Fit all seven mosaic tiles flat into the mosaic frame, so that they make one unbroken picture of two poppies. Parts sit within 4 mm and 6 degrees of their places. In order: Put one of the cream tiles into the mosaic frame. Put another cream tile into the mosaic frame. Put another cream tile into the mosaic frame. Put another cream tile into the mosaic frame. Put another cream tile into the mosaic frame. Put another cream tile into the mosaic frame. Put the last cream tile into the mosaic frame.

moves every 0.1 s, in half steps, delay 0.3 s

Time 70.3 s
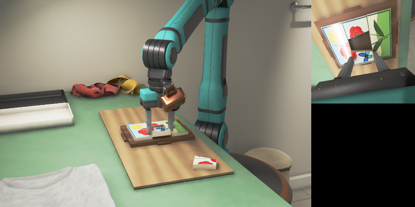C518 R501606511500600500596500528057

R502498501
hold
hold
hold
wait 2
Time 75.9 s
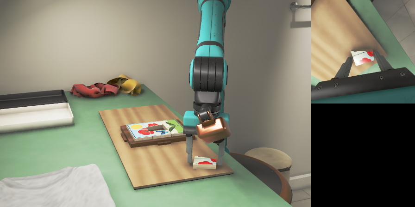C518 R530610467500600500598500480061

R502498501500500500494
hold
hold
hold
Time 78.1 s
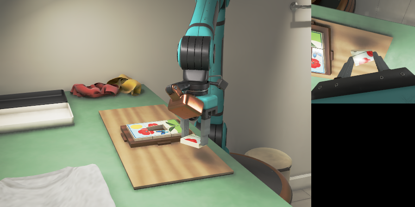C518 R523598478500600500561500421057

R479492541499548502500
R479492541499548502500
R479492541500548500500
R482492540500548500500
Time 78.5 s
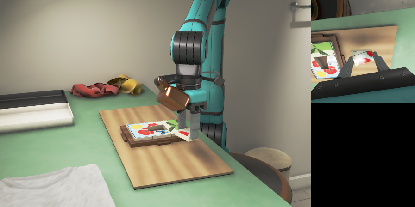C518 R519596485500600500536500407057

R482494540502548501500
R481494542502550501500
R481496542500550500500
R481496542500548500500
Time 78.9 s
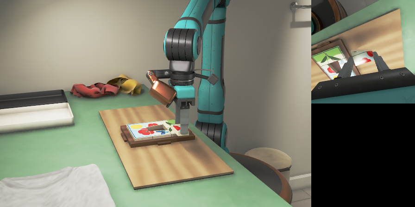C518 R515596491500600500508500400057

R479498541500548500500
R480498539502548501500
R479498541501548503500
R479500541501548503500
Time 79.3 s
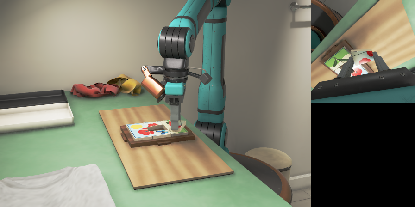C518 R512595498500600500479500402057

R479502541500548500500
R477504540500548500500
R477506540500548500500
R480506539500548500500
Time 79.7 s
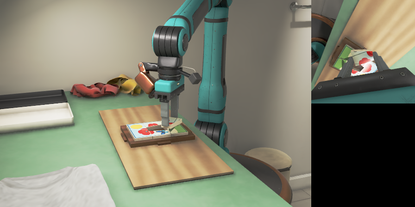C518 R508596505500600500452500412057

R480508539500548500500
R483510539502548501500
R483512539502548501500
R485516535502546501500
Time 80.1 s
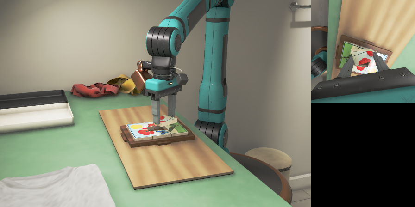C518 R504597512500600500429500430057

R485518531499544502500
R490522522499538502500
R494520515500530500500
R497516510500522500500
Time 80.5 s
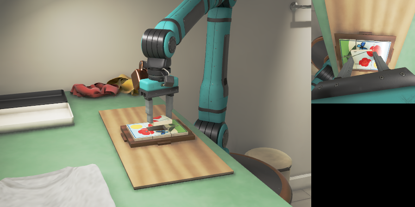C518 R500600518500600501412501453057

R499510506500516500500
hold
R502500501
hold
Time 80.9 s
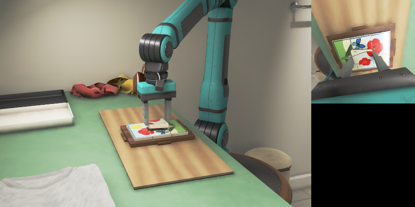C518 R499603520500600500405500469057

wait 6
R501500503
R500502504
R500504504
R501506503
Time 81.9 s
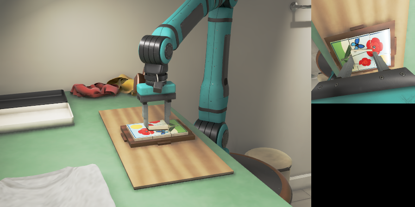C518 R499604520500600500404500472057

hold
hold
hold
hold
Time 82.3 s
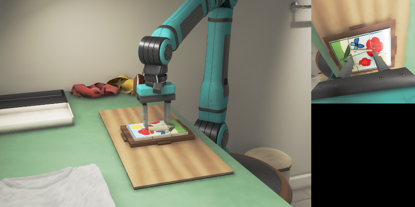C518 R499605521500600500404500472057

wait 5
R503502502
R505504503
R503506502
R503504504
R501502503
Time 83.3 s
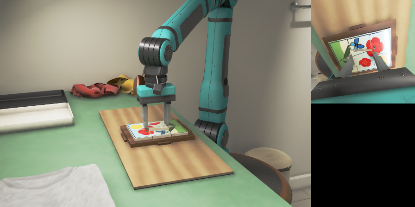C518 R499606521500600500404500472057

hold
hold
R502498501500500500515
R502498501500500500511
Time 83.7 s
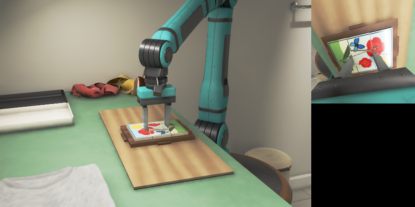C518 R499607521500600500404500472057

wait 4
R502492501
R502484501
R502468501
R502454501500500500540
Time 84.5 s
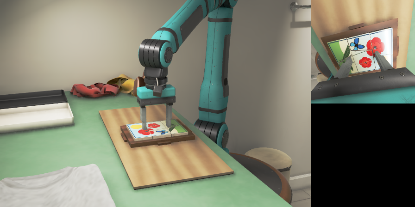C518 R499607521500600500404500472068

R502436501500500500540
R503422499500500500530
R503408499
R502400501
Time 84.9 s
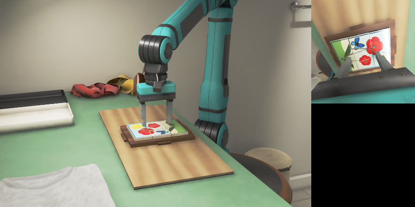C518 R499601521500600500404500472091

R502396501
R502396501
R502402501
R502410501
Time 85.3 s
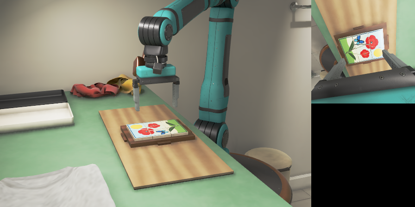C518 R499586521500600500404500472110

R502424501
R503436502
R503454502
R502468501
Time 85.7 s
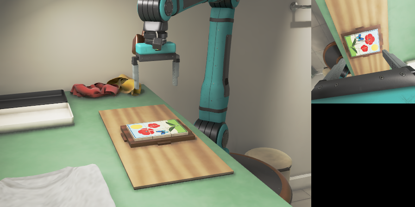C518 R499570521500600500404500472110

R502482501
hold
hold
hold
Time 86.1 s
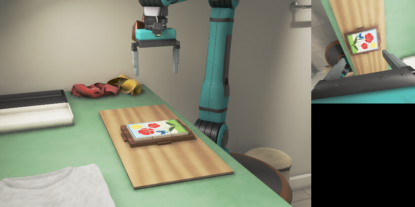C518 R499562521500600500404500472110

hold
hold
hold
hold
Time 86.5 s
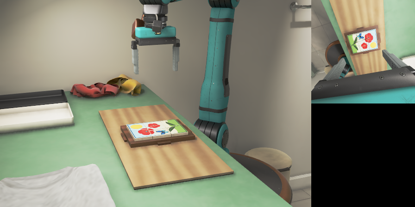C518 R499562521500600500404500472110

hold
hold
hold
hold
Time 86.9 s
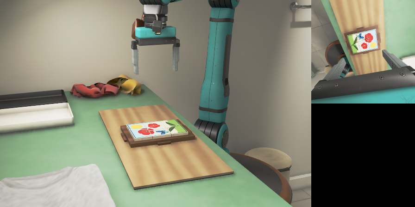C518 R499562521500600500404500472110

hold
hold
hold
hold
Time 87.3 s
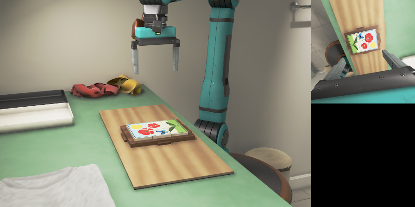C518 R499562521500600500404500472110

done
